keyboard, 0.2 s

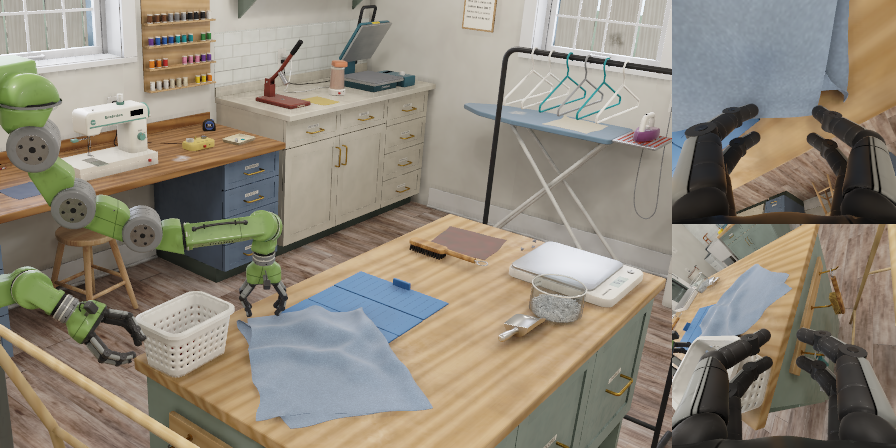R -403 888 1491, 85 53 -1, -31 48 -82, 28, tips 19 -22 146, 18 22 147, -18 22 147, -18 -22 147. L -153 993 1903, -1 99 10, -99 1 -16, 59, tips 18 39 147, 18 -37 146, -18 -37 146, -18 37 146. Camera 1924, 2 36 93, 100 -5 0

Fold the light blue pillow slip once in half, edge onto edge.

L> d2 f6 s1 e1 z3
